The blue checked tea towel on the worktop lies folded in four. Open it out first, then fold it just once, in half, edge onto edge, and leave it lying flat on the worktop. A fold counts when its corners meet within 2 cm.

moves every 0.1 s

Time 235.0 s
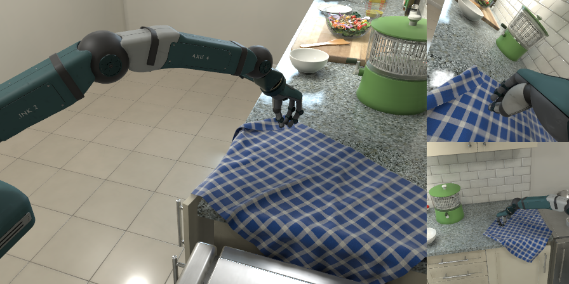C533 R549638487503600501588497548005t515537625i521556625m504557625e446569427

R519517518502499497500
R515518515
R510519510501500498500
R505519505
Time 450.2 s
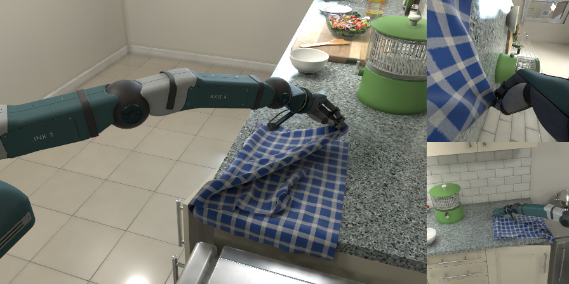C533 R583635477577559476535491593000t515546622i521556626m505547622e455594425

hold
R500500500500500499500
hold
hold
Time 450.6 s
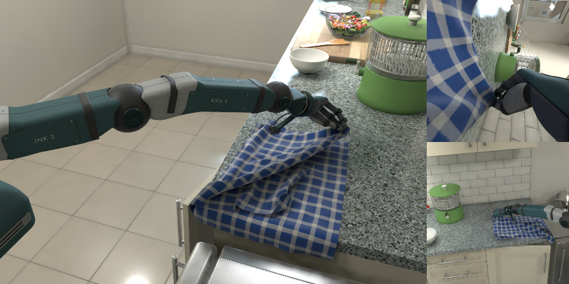C533 R584636477578558477535490593000t515546622i521556626m504547622e455595425

hold
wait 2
R498503502498499500500
R495505503496498500500
R494507504495497500500
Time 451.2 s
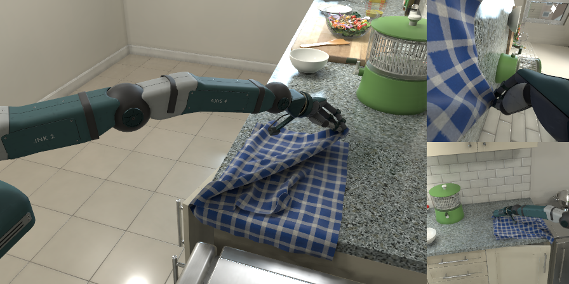C533 R583637478579557476534493594000t515546622i521556626m504547622e455594425

R494506504496497499500
R494506505496497499500
R493505505496497500500
R493506504495497500500
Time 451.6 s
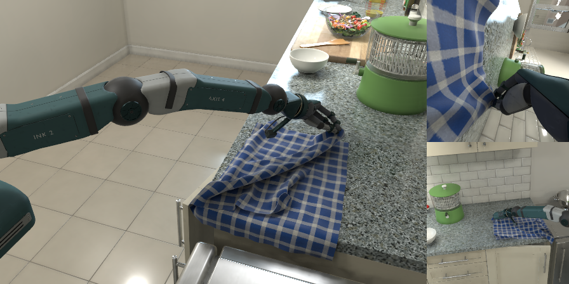C533 R580640479580555476530498595000t515546622i521556626m504547622e454591426

R493506503495497499500
R494507503495497499500
R494507503496497500500
R496505502
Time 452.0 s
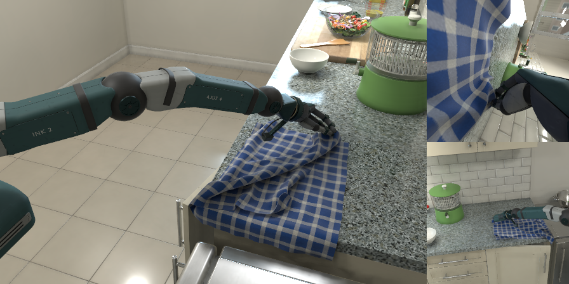C533 R578642481582553476526504597000t515546622i521556626m504547622e453589427

R498501501499499500500
hold
hold
hold
R504504500
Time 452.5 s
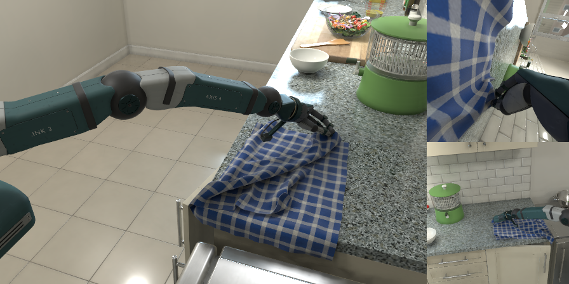C533 R577643481582552476525505597000t515546622i521556626m504547622e453588427

R506509500
R504513499500500499500
R500511499501500498500
R498506499
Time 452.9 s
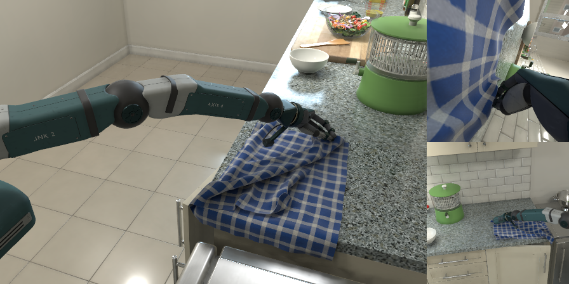C533 R579647481582551476525505597000t515546622i521556626m504547622e454593427

hold
hold
R500500503t502513494m500501500
R501500506t502504498i499492497m500506502
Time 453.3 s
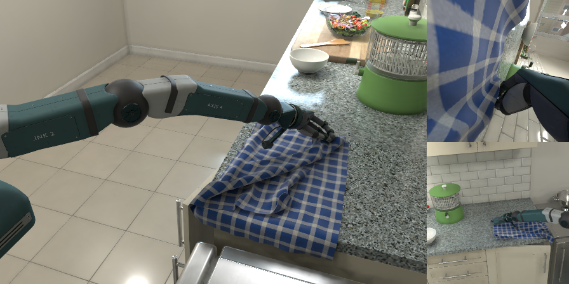C533 R579647481583551476525504597000t515546622i521556626m504547622e454593427

R502501508500499500500t501488501i500506499m499515503
R502501507t500477502i500515499m499519502
R501500505t501475502i500516499m500522502
Rt500483501
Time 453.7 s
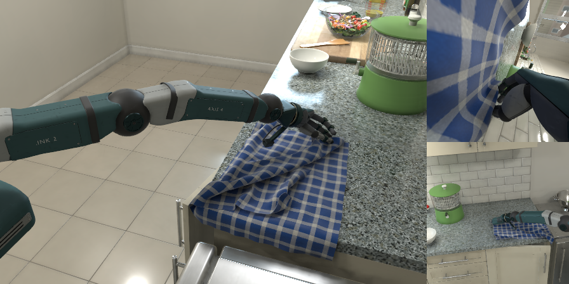C533 R579648484583551477524504597025t515527624i521569625m503566624e454599428

Rt500494500i500504500m501507501
hold
hold
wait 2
R500491499501501501500
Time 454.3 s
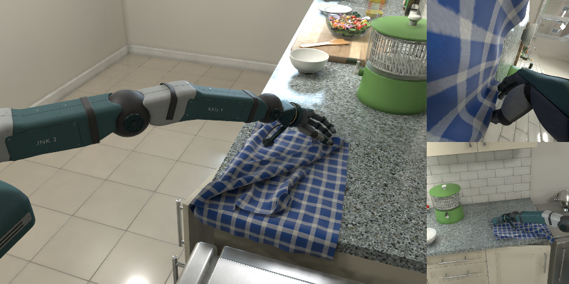C533 R579648484583551477524504597037t515521624i521573625m504573625e454599428

R500482499502501502500
R500476499502502502500
R499477499503502503500
R496477499505503504500
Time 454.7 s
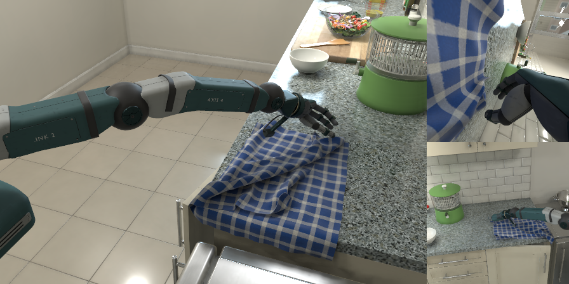C533 R579640483581554477526502596037t515521624i521573625m504573625e454594428

R492479499506504506500
R488483499507505508500
R486488499508506510500
R485490499509507510500
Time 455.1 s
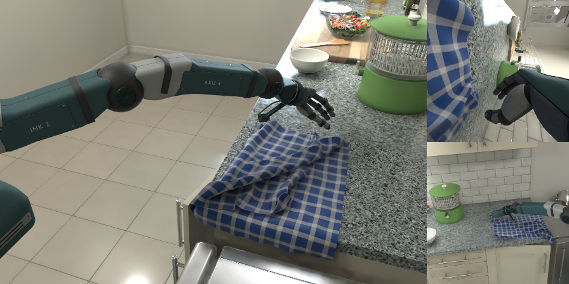C533 R575633483573565478533495594037t515521624i521573625m504573625e452583427

R484490499509507510500
R483490498508507510500
R483490498508507510500
R483489498508507510500
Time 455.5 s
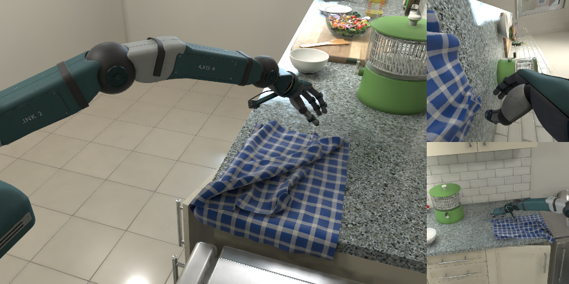C533 R568630482561577480543489589037t515521624i521573625m504573625e449573426

R483489499508507510500
R483490499508508510500
R484491498508508509500
R485491497508508509500
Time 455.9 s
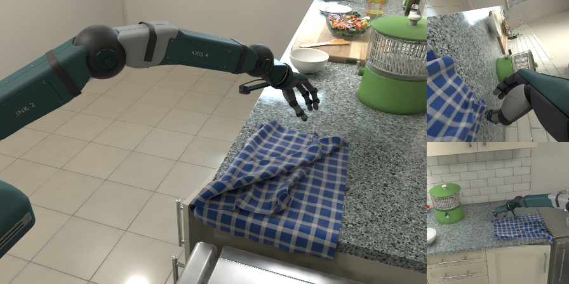C533 R560626482548586483554486583037t515521624i521573625m504573625e445565425

R486491497507508510500
R485491498507509510500
R485491499507509509500
R484491499507509509500
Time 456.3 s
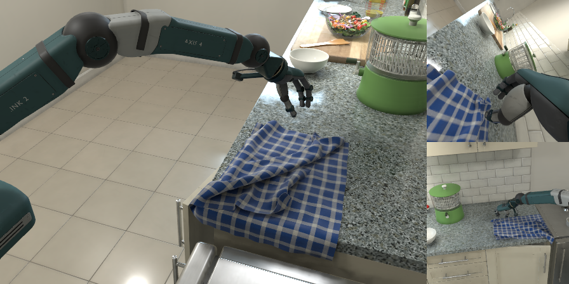C533 R554623481535593488566485574037t515521624i521573625m504573625e442559424

R484492499507509509500
R485492499506508508500
R487493498505507507500
R492495499
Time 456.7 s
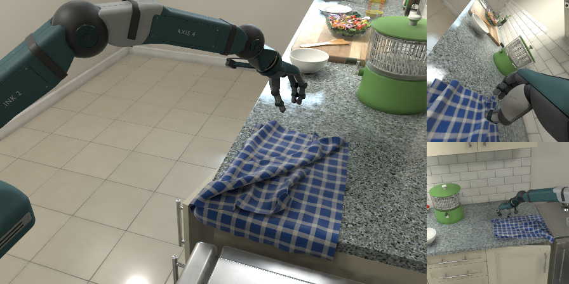C533 R547620481523597493575487564037t515521624i521573625m504573625e439554422

hold
R500500500500500501500
hold
hold
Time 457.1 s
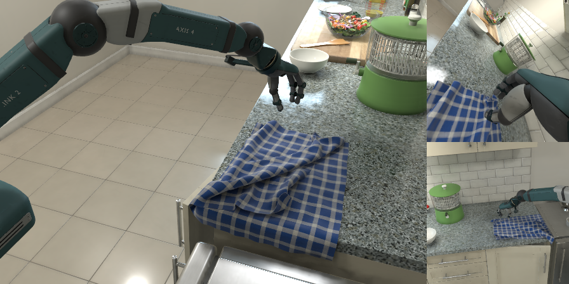C533 R546619480521598493577488563037t515521624i521573625m504573625e439553422

hold
hold
R498503489502504501500t500492500i500508500m500507500
R496506476504508503500
R494507466505511504500
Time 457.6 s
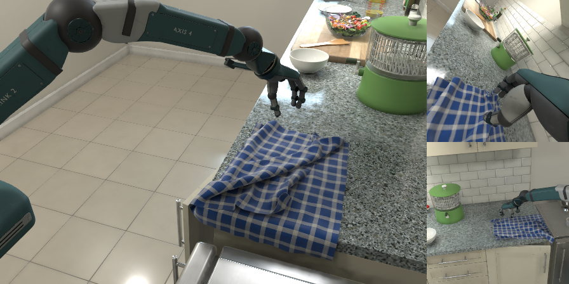C533 R545621475518598495581488557050t515515624i521579625m504579625e438551420

R493507463505512505500
R493508463505512505500
R494509463505513505500
R494509463506513505500
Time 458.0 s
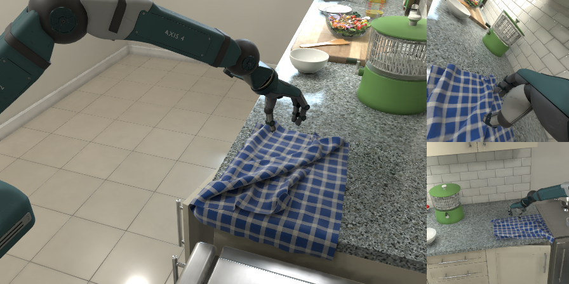C533 R542624460511599501591490541052t515513624i521580625m504580625e435545414

R494509463506513504500
R493510463505513504500
R493510463505513504500
R493509463505513504500
